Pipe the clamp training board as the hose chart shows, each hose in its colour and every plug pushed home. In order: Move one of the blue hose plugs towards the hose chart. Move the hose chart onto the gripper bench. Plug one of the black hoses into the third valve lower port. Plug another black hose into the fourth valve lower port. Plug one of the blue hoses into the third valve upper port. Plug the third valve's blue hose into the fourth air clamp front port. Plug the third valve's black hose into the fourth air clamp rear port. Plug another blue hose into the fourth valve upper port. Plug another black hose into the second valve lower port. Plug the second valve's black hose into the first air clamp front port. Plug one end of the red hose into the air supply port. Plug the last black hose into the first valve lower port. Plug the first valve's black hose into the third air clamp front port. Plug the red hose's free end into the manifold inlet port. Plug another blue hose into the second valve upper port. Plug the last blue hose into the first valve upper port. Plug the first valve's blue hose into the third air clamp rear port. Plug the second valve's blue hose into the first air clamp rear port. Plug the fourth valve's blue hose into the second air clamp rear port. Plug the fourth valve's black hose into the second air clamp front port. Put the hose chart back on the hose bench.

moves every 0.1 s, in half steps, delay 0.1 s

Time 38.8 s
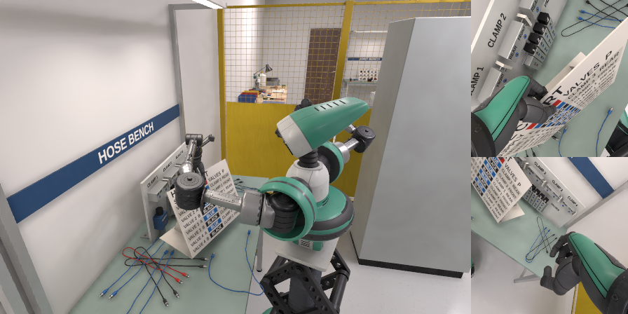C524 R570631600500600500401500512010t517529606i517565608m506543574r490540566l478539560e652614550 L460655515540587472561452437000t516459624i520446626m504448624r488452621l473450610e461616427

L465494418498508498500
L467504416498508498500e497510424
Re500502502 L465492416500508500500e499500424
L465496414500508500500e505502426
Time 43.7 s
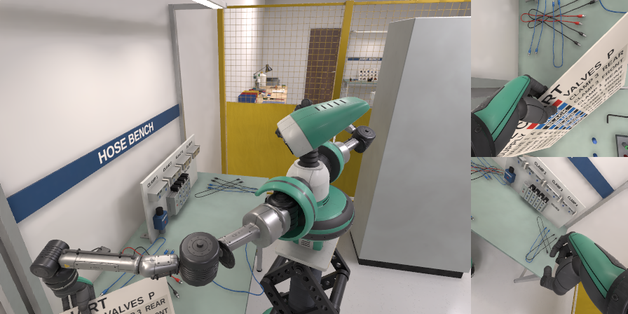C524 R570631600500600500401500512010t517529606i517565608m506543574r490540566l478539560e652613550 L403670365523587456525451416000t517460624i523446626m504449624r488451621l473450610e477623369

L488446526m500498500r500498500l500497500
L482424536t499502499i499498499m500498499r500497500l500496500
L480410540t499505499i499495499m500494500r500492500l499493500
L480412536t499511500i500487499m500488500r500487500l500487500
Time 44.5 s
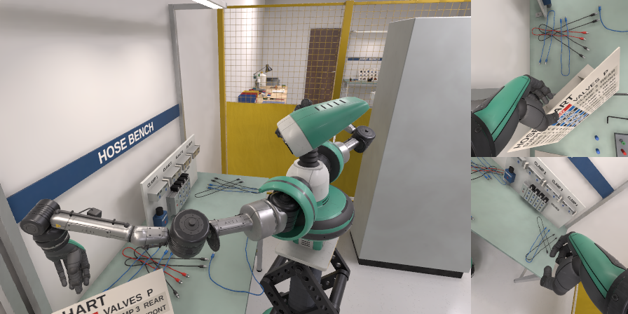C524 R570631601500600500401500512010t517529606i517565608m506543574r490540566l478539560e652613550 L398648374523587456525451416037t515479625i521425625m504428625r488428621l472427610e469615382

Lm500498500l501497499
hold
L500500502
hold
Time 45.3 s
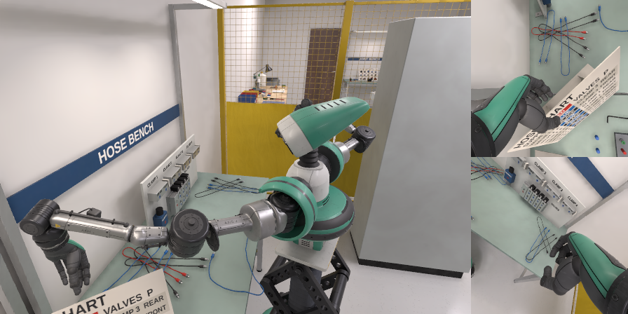C524 R570631600500600500401500512010t517529606i517565608m506543574r490540566l478539560e652613550 L398648374523587456525451416042t515481625i521425625m504425625r488425621l473422609e469615382

Lt500501500i499499501m500501500
Lt500507501i499491502m500510495r500505498l500502500
Lt500518501i497482501m501523480r500521488l502515497
Lt500526499i495478499m502529461r501533468l505531484
Lt500523497i495480497m502519457r502528454l506536462
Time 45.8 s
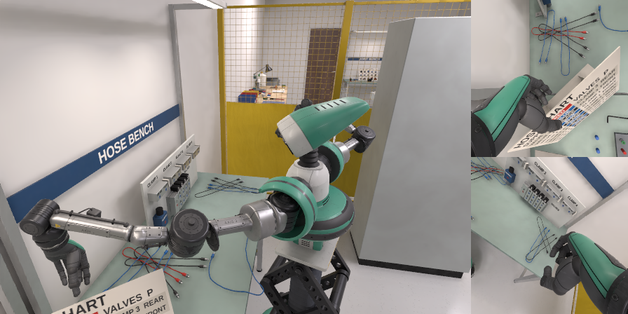C524 R570631600500600500401500512010t517529606i517565608m506543574r490540566l478539560e652613550 L398648374523587456525451416055t515498626i518407626m505449603r488448607l475440604e469615382

Li497488497m501507473r501511462l504522458
Lm500501489r500502479l501506470
Lm500500497r501500493
Lm500500498r501500498
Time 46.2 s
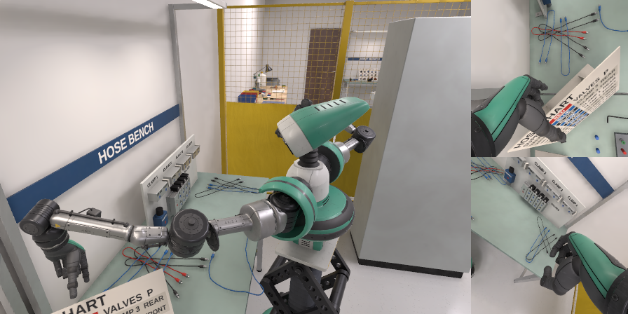C524 R570631600500600500401500512010t517529606i517565608m506543574r490540566l478539560e652613550 L398648374523587456525451416069t515512623i515398625m506456576r490460568l478461561e469615382

Lr500500498l500500498
L504498502t501491502i500503501
L514494510t501485502i500508501r500500499
L528486518504498502500t500485499i500510500
L548476526508496506500t500488493i500509497
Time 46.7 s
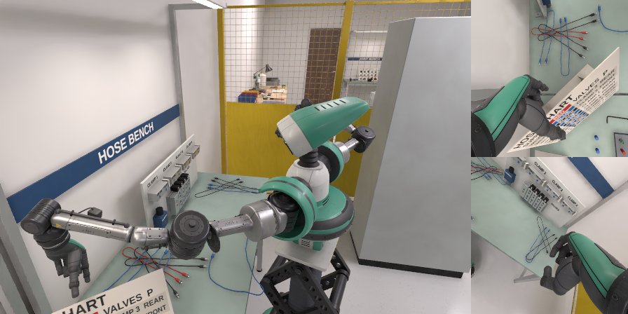C524 R569631600500600500401500512010t517529606i517565608m506543574r490540566l478539560e652613550 L399647375523587456525451416055t515501625i515405626m506456575r490460566l478461560e471617377

L564468536514492510500t500489486i500508491
L578462547518490512500t500490485i500511484
L588458557522488514500t501489489i501510485
L595456565522486514500t501487495i501510491
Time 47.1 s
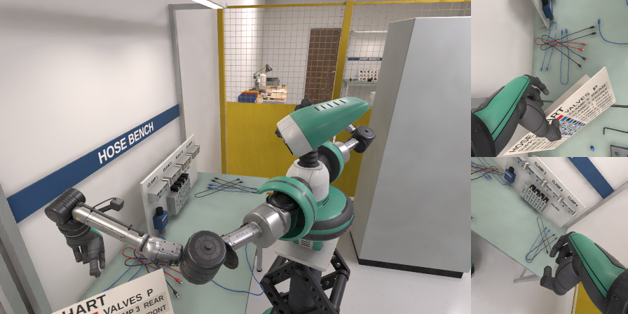C524 R570631600500600500401500512010t517529606i517565608m506543574r490540566l478539560e652613550 L413641384518592465533461414033t516486610i515420613m506456574r490460566l478461559e486620360

L599458565524486514500t501491498i501510497
L598460563526486516500t501491499i501511499
L594464553530484516500t500501499i500502499m500500499e588512453
L578472529530484518500t500494497i501506497m500500497r500499498l501499498e588522461
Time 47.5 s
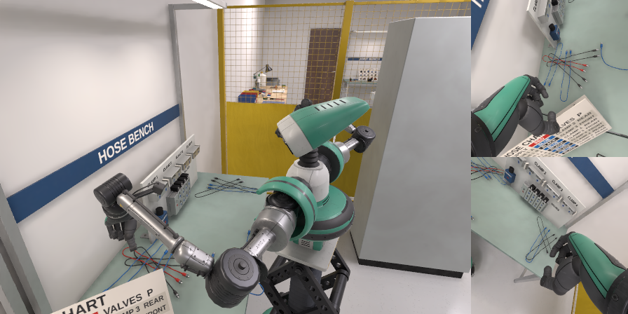C524 R570631600500600500401500512010t517529606i517565608m506543574r490540566l478539560e652613550 L432633397509598481544480413014t517474607i517432608m506456574r490460566l478461559e503621349

L558482506528484516500t500503500i500503500m501500500r500499500l501500500
L532494482520488512500t500499501m500500501r500500501
L510502472512494506500t500501501i500500501
L498502480t501491497i501507497m500500498r500500498l500500499
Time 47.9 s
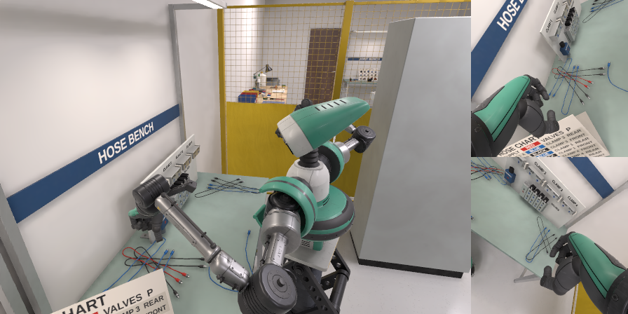C524 R570631600500600500401500512010t517529606i517565608m506543574r490540566l478539560e652613550 L442630398499600498554498416013t517474606i518435607m506456574r490460566l479461559e517625344

Lt501499500i500500501m500500501r499500500l500499500
L500500500t500498500i500503500m500500501
Lt500502502i499497502r500500501l500500501
B500499501
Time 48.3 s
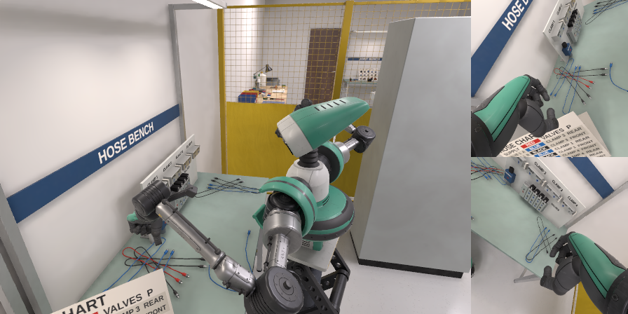C524 R569631600500600500401500512010t517529606i517565608m506543574r490540566l478539560e652613550 L442630396499600499554500416008t517470606i518437607m506457574r490460566l479460559e518625344

B502493505
Li500499500 B505483514
B508471524
L502494514500500500500 B511460533
